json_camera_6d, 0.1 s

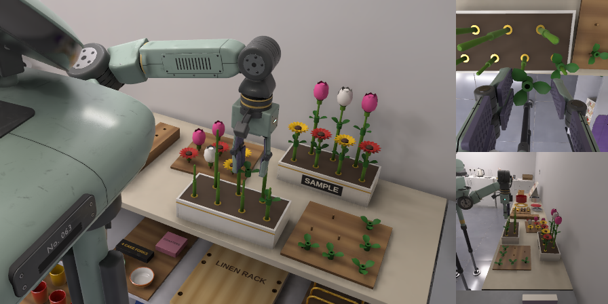R 50 27 1063, -4 83 55, 91 26 -33, 44. Base. Camera 799, 4 -83 -55
{"arm": {"position": [0.050, 0.027, 1.063], "rotation": [0.417, -0.488, 0.767, 0.908, 0.260, -0.328], "gripper": 0.044}, "base": [0.000, 0.000, 0.000]}

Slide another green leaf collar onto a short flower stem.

{"arm": {"position": [0.043, 0.032, 1.073], "rotation": [0.408, -0.490, 0.771, 0.912, 0.260, -0.317], "gripper": 0.040}, "base": [0.000, 0.000, 0.000]}
